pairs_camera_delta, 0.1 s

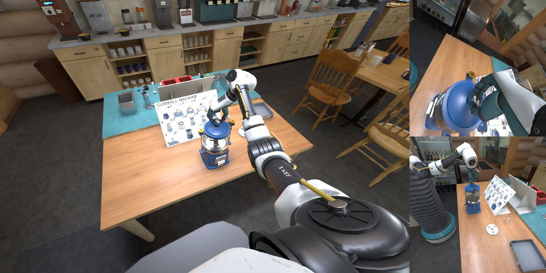R 63 -77 767, 1 67 74, -100 2 -1, 23, tips 15 27 124, 24 65 125, 6 65 124, -10 42 56, -21 41 51. Base. Head -25 48. Camera 838, 0 -67 -75

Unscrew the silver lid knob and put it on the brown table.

position x=-1 y=+0 z=+0 rotation rx=-0.1 ry=-13.4 rz=-14.9 grip=-15 thumb thumb_x=+2 thumb_y=+26 thumb_z=-9 index index_x=-1 index_y=-11 index_z=-3 middle middle_x=-1 middle_y=-11 middle_z=-4 ring ring_x=+0 ring_y=+1 ring_z=+0 little little_x=+0 little_y=+1 little_z=-1 | base forward=+0 left=+0 turn_left=+0.0 | head pan=+0.1 tilt=+0.1
